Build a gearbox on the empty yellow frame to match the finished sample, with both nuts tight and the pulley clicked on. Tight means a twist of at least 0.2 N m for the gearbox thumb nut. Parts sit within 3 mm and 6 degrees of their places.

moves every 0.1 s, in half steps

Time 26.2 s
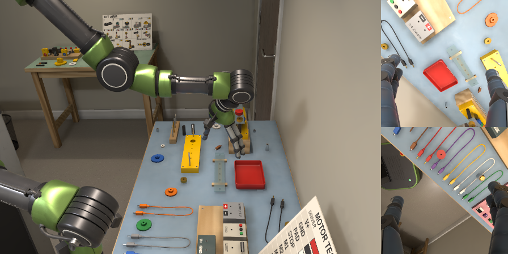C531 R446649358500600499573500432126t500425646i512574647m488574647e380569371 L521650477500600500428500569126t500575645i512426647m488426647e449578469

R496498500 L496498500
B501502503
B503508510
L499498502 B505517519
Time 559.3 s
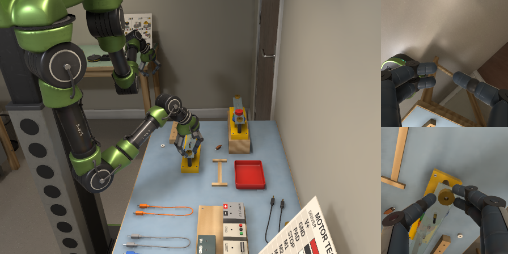C531 R493685520499600500410499456024t500479646i512519647m488520647e418660457 L435675698500600500589500546022t500520630i512481630m488481631e421649608

Rt500505500i500494500m500495500
Rt500505500i500494499m500495500
Rt500505500i500499499m500500499
Rt500503499i500496499m500498499
Rt500505497i500494498m500495498
Rt500508496i500491497m500491498
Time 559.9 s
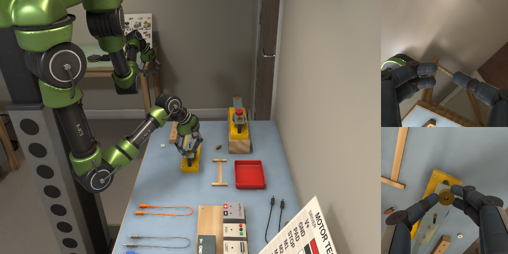C531 R493686520499600500410499456017t500483645i512517647m488518647e418660457 L435675698500600500589500546022t500520630i512481630m488481631e421649608

hold
hold
Rm500493498
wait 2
R498498499500514500500
R499498497500528500500
R499498497501540498500
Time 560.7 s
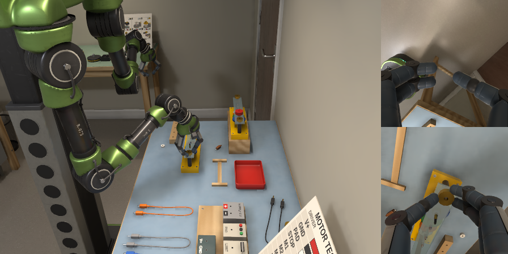C531 R493686520498600500407499462017t500483645i512516647m488518647e418660458 L435675698500600500589500546022t500520630i512481630m488481631e421649608

R498498499501544498500
R498498499500544500500
R499500497500544500500
R499500497500544500500
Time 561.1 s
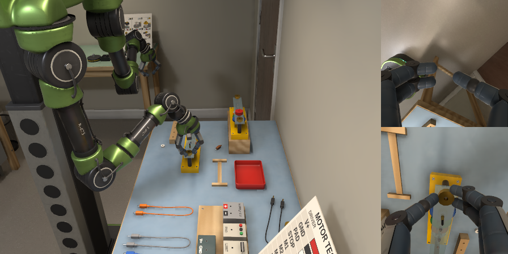C531 R493686520499600501401499488017t500483645i512516647m488518647e419660459 L435675698500600500589500546022t500520630i512481630m488481631e421649608

R498498499500544500500
R498498499500544500500
R499498497500544500500
R499498497500542500500
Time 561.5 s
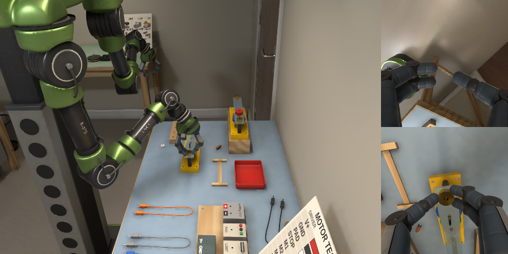C531 R493686520499600501401499514017t500483645i512516647m488518647e421659462 L435675698500600500589500546022t500520630i512481630m488481631e421649608

R499498497500542500500
R499500497500544500500
R499500497498544499500
R499498497498544499500
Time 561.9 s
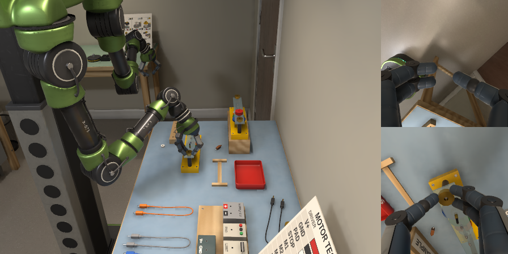C531 R493686520499600501408499539017t500483645i512516647m488518647e423659464 L435675698500600500589500546022t500520630i512481630m488481631e421649608

R498498499500544500500
R499500497500544500500
R499498497500542500500
R499498497500528500500
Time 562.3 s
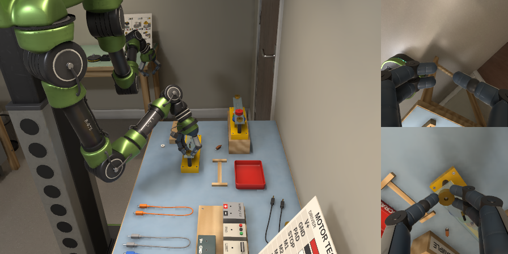C531 R492686520500600501421499562017t500483645i512516647m488518647e426658468 L435675698500600500589500546022t500520630i512481630m488481631e421649608

hold
hold
hold
R500500500500486500500t500505499i500495499m500494498
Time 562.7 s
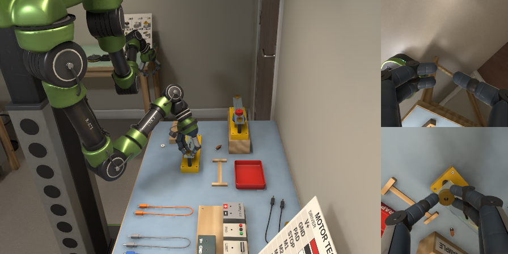C531 R492686519500600502425499566017t500483645i512516647m488518647e426658468 L435675698500600500589500546022t500520630i512481630m488481631e421649608

R500500500500472500500t500502499i500498499m500498499
R500500500500460500500t500499500i500501500m500501500
R501500498500456500500t500498500i500502500m500503500
R499498497500456500500t500497500i500503500m500504500
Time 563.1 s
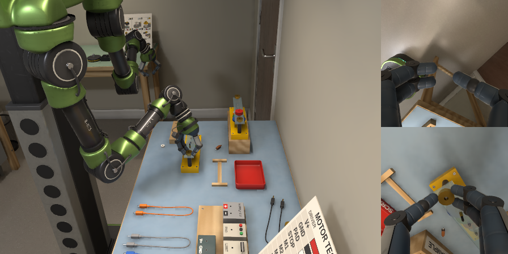C531 R493686520499600501414499550020t500481645i512518647m488519647e425658466 L435675698500600500589500546022t500520630i512481630m488481631e421649608

R499498497500456500500t500496500i500504500m500504500
R498498499501456498500t500496500i500505499m500504500
R498500499501456498500t500496500m500502500
R498498499501456498500i500502500
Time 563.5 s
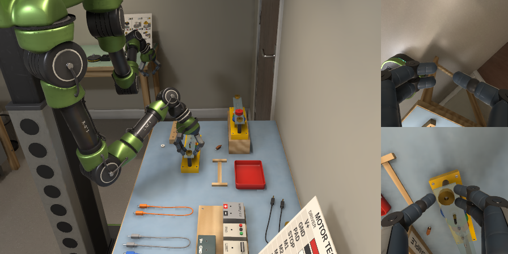C531 R493685520499600501403499526029t500477645i512523646m488523647e422659463 L435675698500600500589500546022t500520630i512481630m488481631e421649608

R498500499500458500500
R500500500500458500500
R500500500500456500500
R500500500502456501500
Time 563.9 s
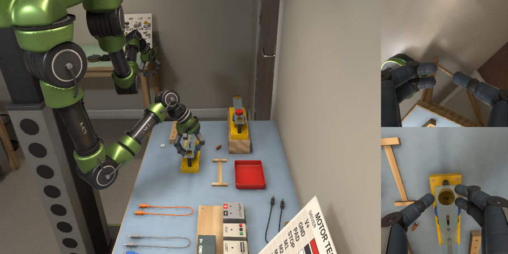C531 R493686520499600500400499500031t500476645i512524647m488523647e420660461 L435675698500600500589500546022t500520630i512481630m488481631e421649608

R499500497502456501500
R499498497503458499500
R498498499501458498500
R498500499501456498500
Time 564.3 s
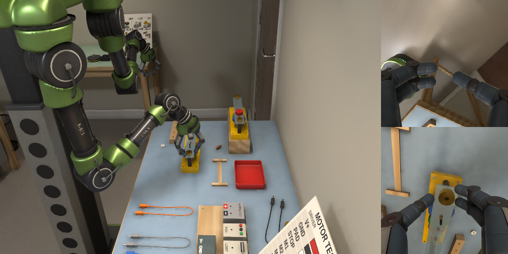C531 R493686520499600501403499474031t500476645i512524647m488523647e419660458 L435675698500600500589500546022t500520630i512481630m488481631e421649608

R498500499500458500500
R498498499500472500500
hold
hold
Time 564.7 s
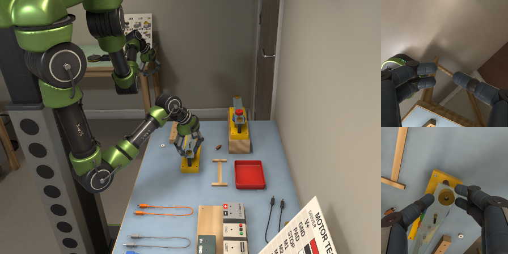C531 R493686520499600500410499456031t500476645i512524647m488523647e418660457 L435675698500600500589500546022t500520630i512481630m488481631e421649608

hold
hold
Rt500504501i500495500m500494500
hold
Rt500505500i500495500
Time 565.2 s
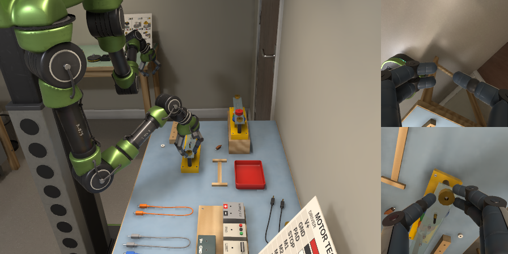C531 R493686520499600500410499456024t500479646i512520647m488520647e418660457 L435675698500600500589500546022t500520630i512481630m488481631e421649608

Rt500506500i500494500m500499500
Rt500506500i500494500
Rt500505500i500499500
Rt500502499i500497499m500496499
Rt500505497i500495498m500493498
Rt500508496i500491497m500491497
Rt500507497i500493497m500493497
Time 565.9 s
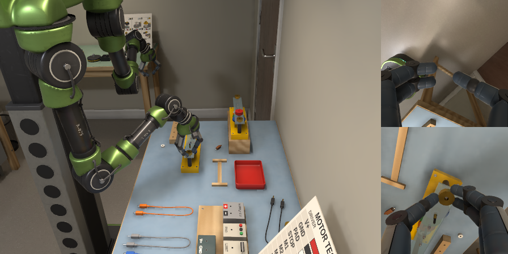C531 R493686520499600500410499456017t500483645i512517647m488518647e418660457 L435675698500600500589500546022t500520630i512481630m488481631e421649608

Rt500505498i500495498m500494498
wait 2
R498498499500514500500
R498498499500528500500
R501498498500538500500
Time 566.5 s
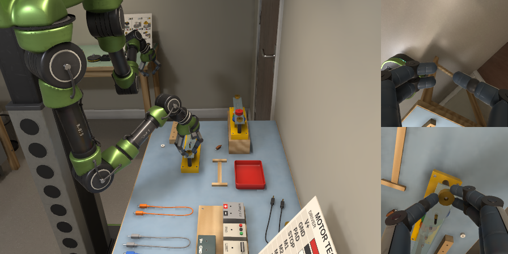C531 R493686520499600500407499463017t500483645i512517647m488518646e418660458 L435675698500600500589500546022t500520630i512481630m488481631e421649608

R501498498501542498500
R499498497501544498500t500507498i500494498
R499498497500544500500i500493498m500493498
R499498497500544500500t500508498
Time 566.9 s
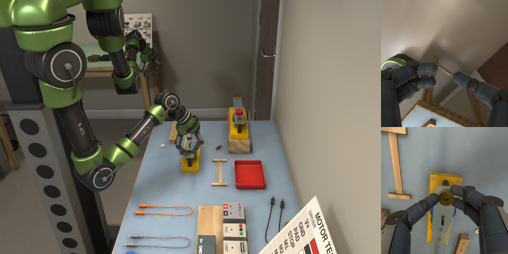C531 R493686520499600501401499484017t500483645i512517647m488518647e419660459 L435675698500600500589500546022t500520630i512481630m488481631e421649608

R499498497500544500500t500505498i500495498m500495498
R497498497500544500500
R497498497500544500500t500506498m500494498
R499498497500544500500t500505499
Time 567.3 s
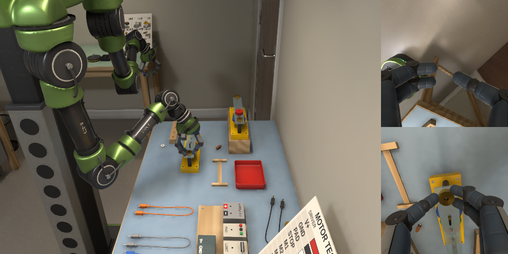C531 R493686520499600501401499514017t500483645i512517646m488518646e421659461 L435675698500600500589500546022t500520630i512481630m488481631e421649608

R499498497500544500500i500496499m500495499
R499498497500544500500t500505498
R497498497500544500500t500506497i500494498m500494498
R497498497500544500500t500505498i500495498m500494498
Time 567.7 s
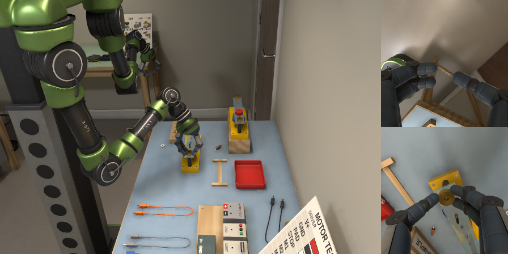C531 R493686520500600502408499539017t500483645i512517647m488519647e423659464 L435675698500600500589500546022t500520630i512481630m488481631e421649608

R499498497500544500500
R499498497498542499500
R499498497498540499500
R499498497500528500500t500506498
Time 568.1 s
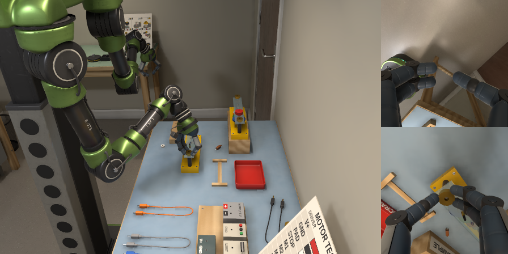C531 R493686519500600501419499559017t500483645i512517646m488518647e426658468 L435675698500600500589500546022t500520630i512481630m488481631e421649608

Rt500507498i500494498m500493498
Ri500493498m500492498
hold
hold
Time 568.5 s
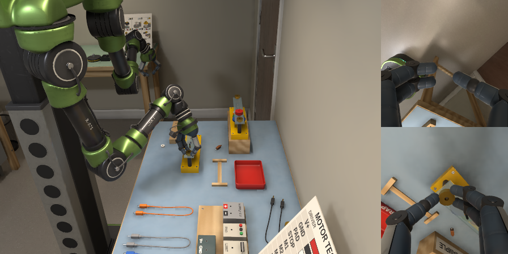C531 R492686519500600502425499566017t500484645i512517646m488519647e426658468 L435675698500600500589500546022t500520630i512481630m488481631e421649608

R498498499500486500500t500503499i500496499m500496499
R500500500500472500500t500500499i500500499m500500499
R500500500500460500500t500499500i500502500m500502500
R500500500500458500500t500498500i500503500m500503500
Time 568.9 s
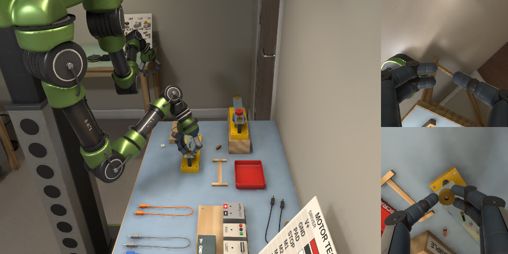C531 R493686520500600501415499553020t500482645i512519646m488520647e425658467 L435675698500600500589500546022t500520630i512481630m488481631e421649608

R498498499500456500500t500496500i500503500m500504500
R498498499500456500500t500494500i500505500m500505500
R498498499500456500500i500503500m500503500
R498500499500456500500m500501500
